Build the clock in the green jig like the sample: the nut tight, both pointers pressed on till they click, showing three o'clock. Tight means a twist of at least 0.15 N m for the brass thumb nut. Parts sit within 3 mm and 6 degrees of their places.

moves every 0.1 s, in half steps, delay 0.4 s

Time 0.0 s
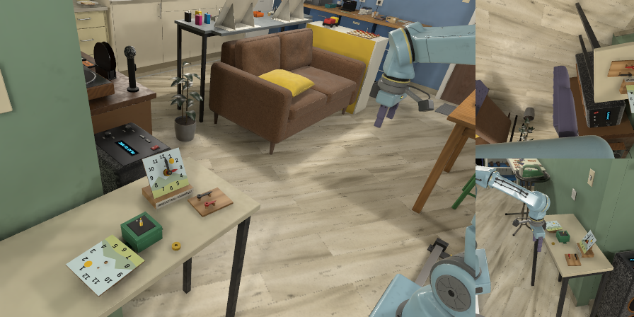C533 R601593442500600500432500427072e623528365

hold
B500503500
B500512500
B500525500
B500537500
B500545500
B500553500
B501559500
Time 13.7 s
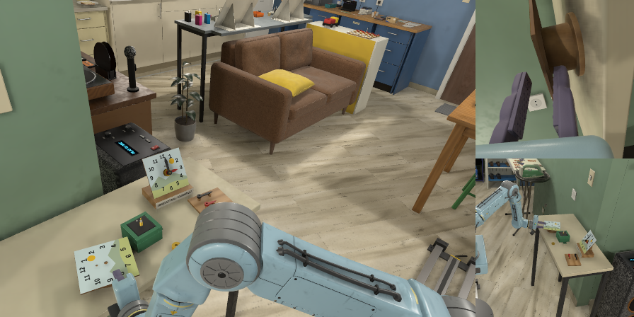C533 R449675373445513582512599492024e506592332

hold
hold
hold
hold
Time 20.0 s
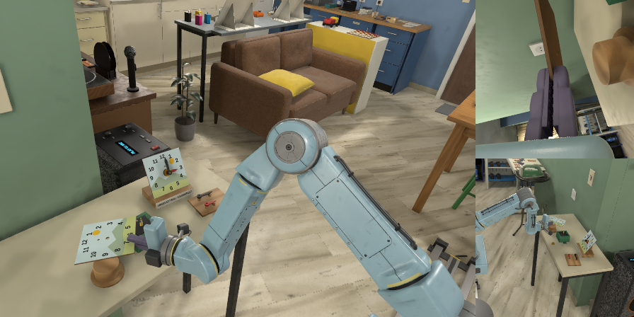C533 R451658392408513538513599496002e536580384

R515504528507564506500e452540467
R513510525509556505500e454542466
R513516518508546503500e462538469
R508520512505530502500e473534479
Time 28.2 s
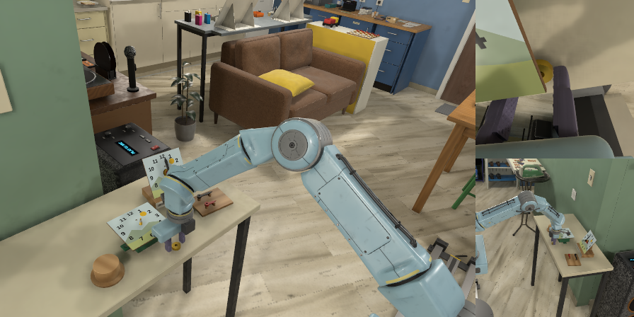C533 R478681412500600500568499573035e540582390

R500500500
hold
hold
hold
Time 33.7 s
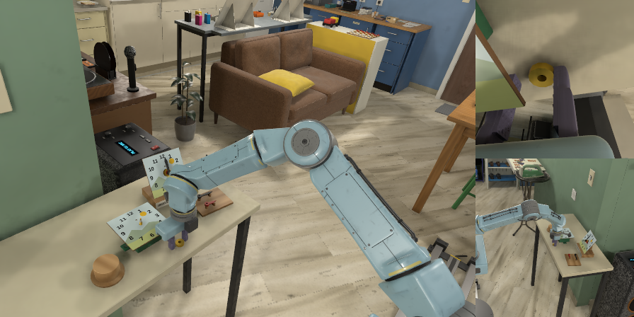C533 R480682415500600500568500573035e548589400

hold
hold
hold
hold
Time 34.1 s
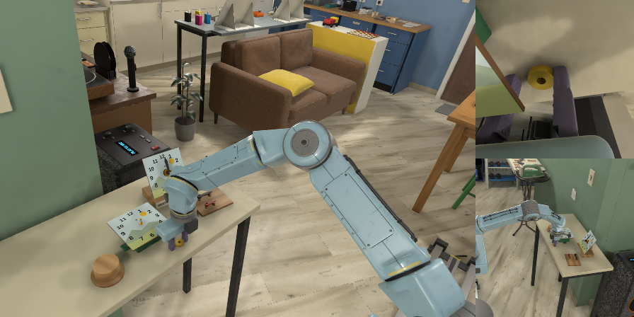C533 R480683415500600500568500573029e548589400

hold
hold
R500494500
R500488500
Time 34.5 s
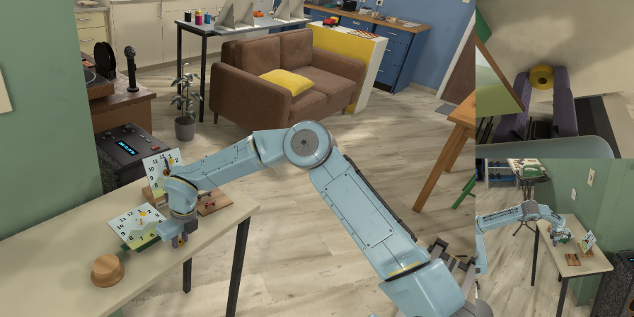C533 R480683415500600500568500573023e548589400

R501476497
R501464497
R501446497
R502432499
R498426501
R490426502500502500500
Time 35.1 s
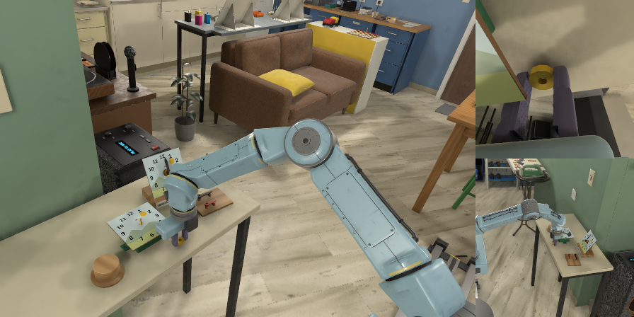C533 R480680415500600500568500573023e549587400

R469440503500506500500
R447456504500510500500
R428476506499514498500
R416492509500516500500
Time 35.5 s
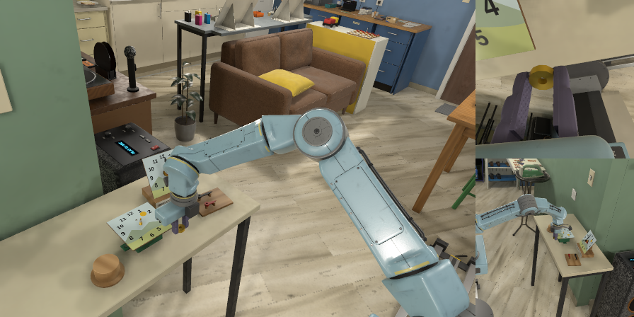C533 R480666415500600500568500573023e551579397

R416504509500514500500
R429510508502512499500
R452514506502508499500
R477518504500504500500
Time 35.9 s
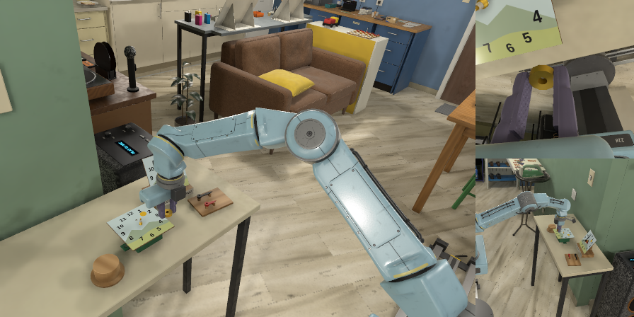C533 R470656416500600500573500568023e544580392

R493514503501502502500
R496510500
hold
hold
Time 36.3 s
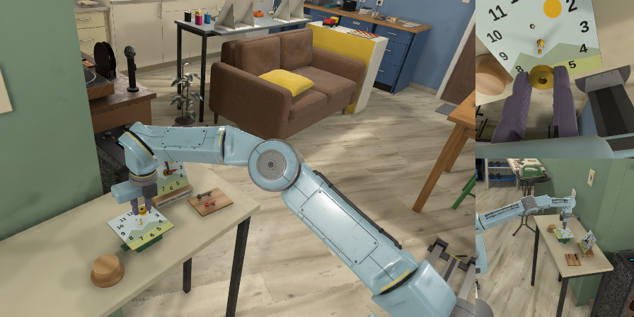C533 R454658417501600500579500561023e529594386

R501506502
R502514504
R502522504
R501528502
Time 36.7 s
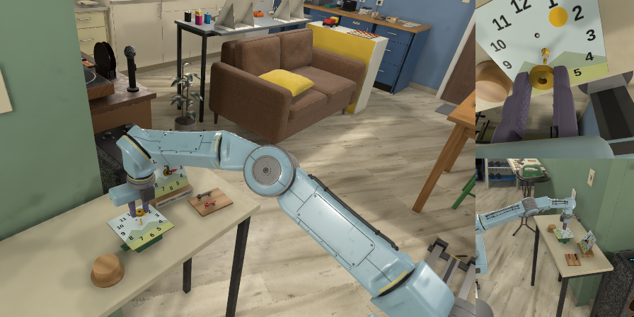C533 R453660418500600500580500561023e528596386

R500530500
R500526500
R498516501
R498510501
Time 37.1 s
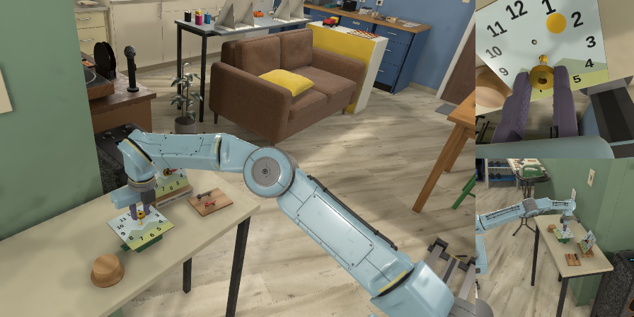C533 R454663418500600500580500561023e528598387

hold
R500502500
hold
hold
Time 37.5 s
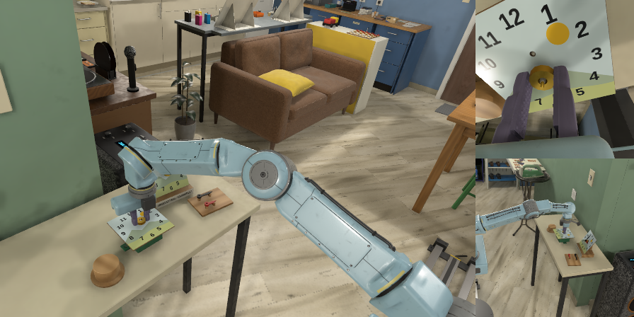C533 R453668418500600500580500561022e527601388

R501500497500528500500e503502507
R503500497500556500500
R502502495500578500500e492480482
R500502491500590500500e481470462
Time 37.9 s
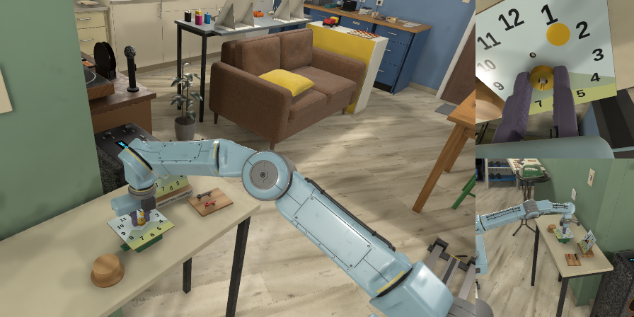C533 R453668418500600500580500561022e527600388

R500500489500596500500e483474468
R498500490500596500500
R496500491500598500500
R494500492501598502500
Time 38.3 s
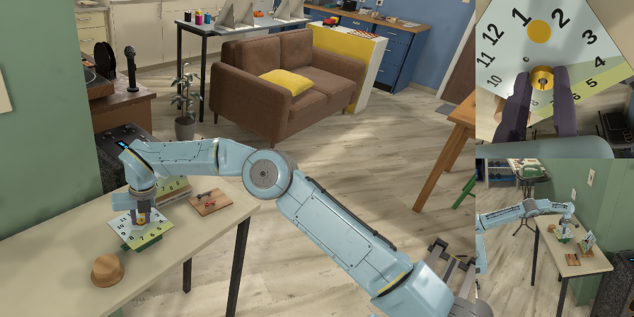C533 R454669417500600500598500518022e527599387

R492500493501600502500
R490500493500600500500
R489500494500600500500
R489500496500602500500
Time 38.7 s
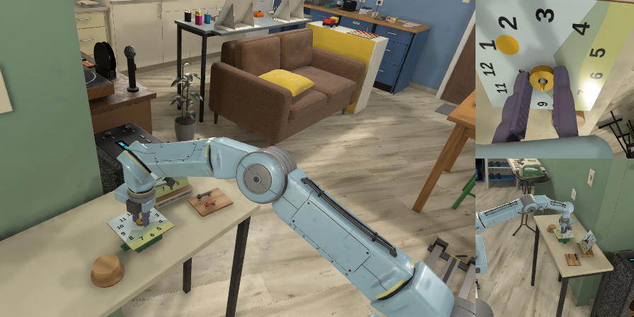C533 R454669414500600500580500440022e524594380

R488500497501604502500
R487500499502608499500
R486500502500606500500
R485500507501610502500
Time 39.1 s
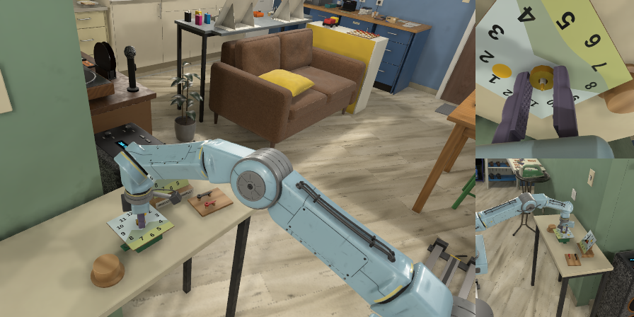C533 R452669413500600500525500403022e522594378

R486500508501608502500
R487500510501610502500
R490500511501608502500
R492500512501602502500
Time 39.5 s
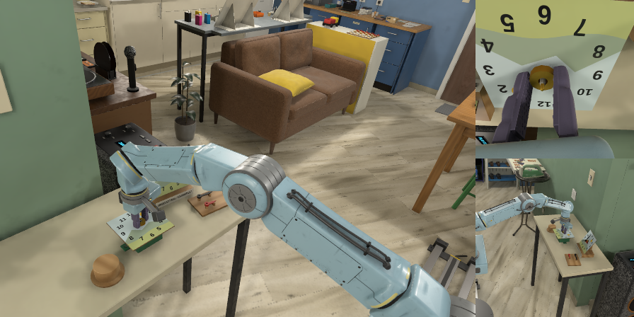C533 R450669413500600500438500422022e518598373

R494500511501602502500
R497500512501604502500
R499500513501604502500
R501500513501604502500
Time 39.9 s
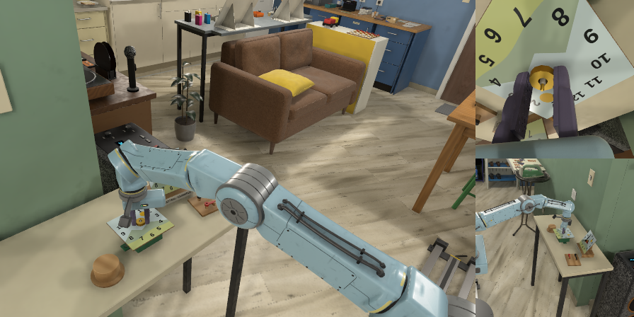C533 R448669415501600500400501493022e515602372

R505500511501606502500
R507502510501606502500
R508502507501604502500
R509500505502604499500
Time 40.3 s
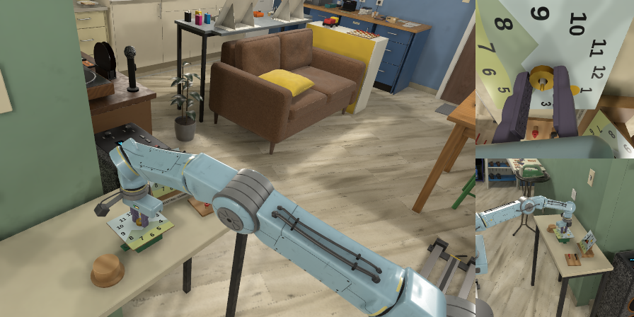C533 R449669417501600500425501566022e514604371

R511500504500606500500
R510500502501608502500
R511500500503608501500
R507500497502604499500
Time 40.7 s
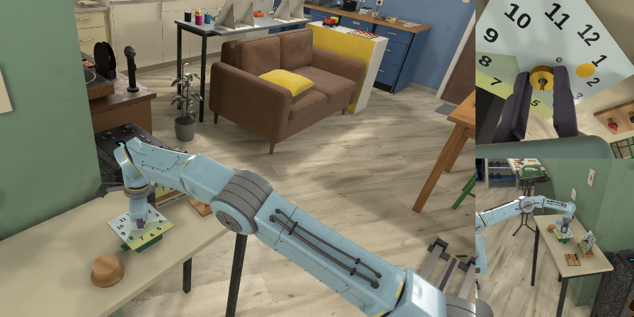C533 R451669419500600500485500599022e514603369

R506500495500602500500
R505500496500582500500
R504500498502554499500e489508476
R502500499500536500500e481526467
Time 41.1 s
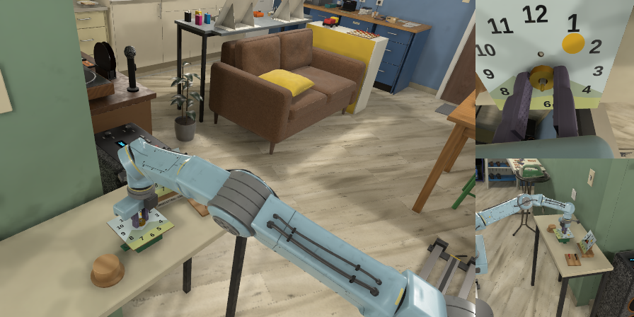C533 R453669418500600500561500579022e512601365

R502500499500530500500e476540465
R499500498503518501500
R498500501503508501500
Re497508497
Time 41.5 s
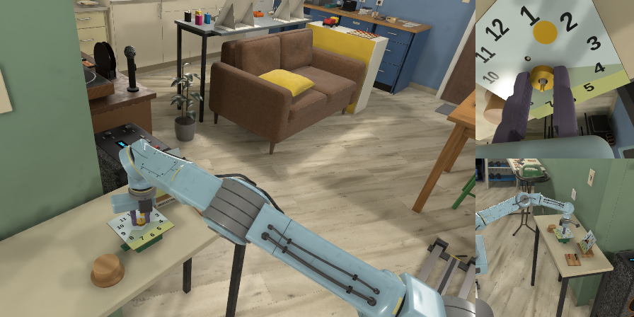C533 R454669417500600499594500533022e509603359

hold
R498500501
R498500501500498500514
R498500501500498500510
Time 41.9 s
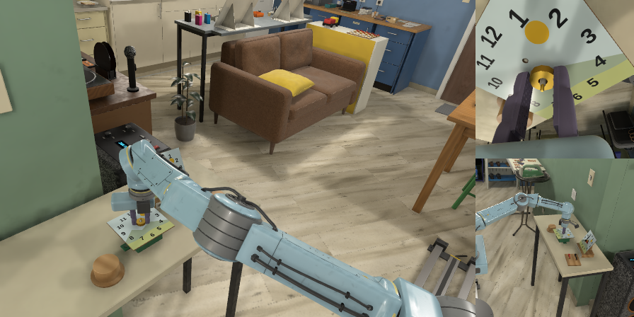C533 R454669417500600500597500524022e507606356

hold
hold
hold
R502500504500478500500
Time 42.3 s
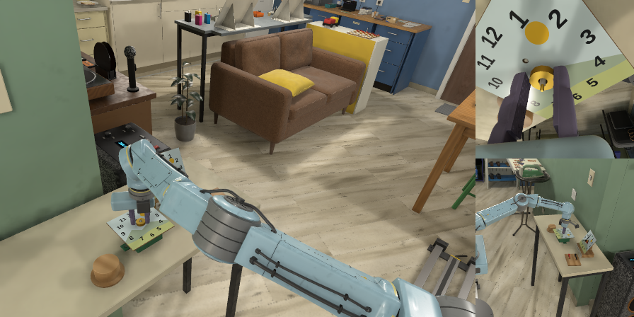C533 R454669417500600500597500525030e507607356

R501500508500450500500
R499500512500422500500
R494500511500402500500
R491500509500394500500
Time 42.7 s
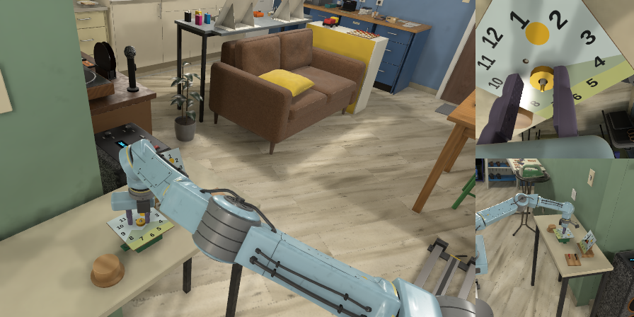C533 R454669417500600500596500527032e507607356

R488500508500390500500
R486500504500390500500
R487500501500394500500
R488498497500394500500
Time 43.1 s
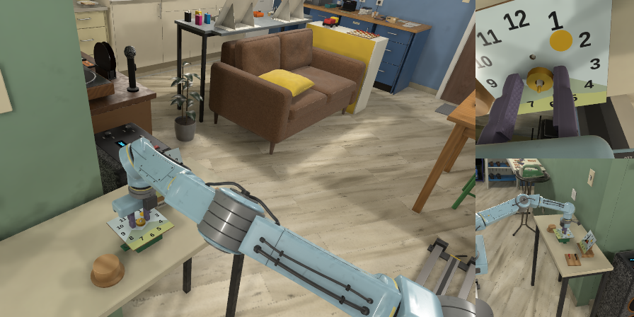C533 R453669419500600500562500578032e508606360

R487500495499396498500
R488500492499398498500
R490502492500396500500
R492498488500392500500
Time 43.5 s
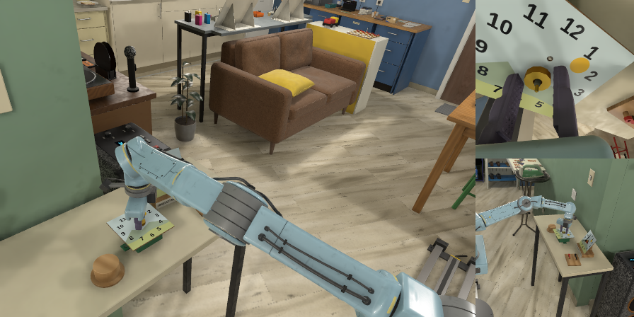C533 R450669420500600501473499596032e511607366

R495500489500396500500
R497500488500394500500
R501500487499394498500
R502500486500394500500
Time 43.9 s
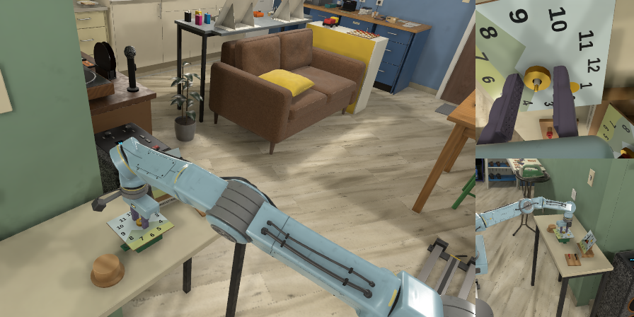C533 R448669418500600500418499557032e512608368

R505500487500394500500
R507498486502394499500
R508500490502392499500
R512500492500390500500e507474501
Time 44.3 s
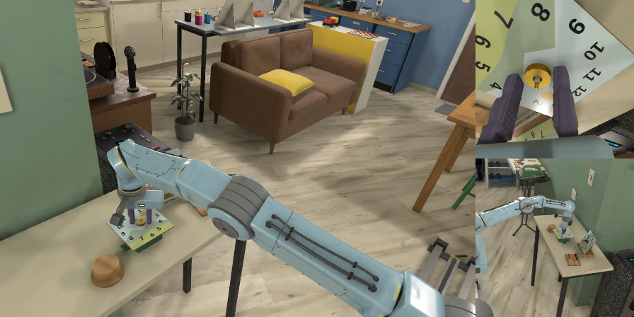C533 R448669415500600500405500470032e513604368

R514498496500390500500
R514500498500390500500
R515500500500392500500
R514500502500392500500
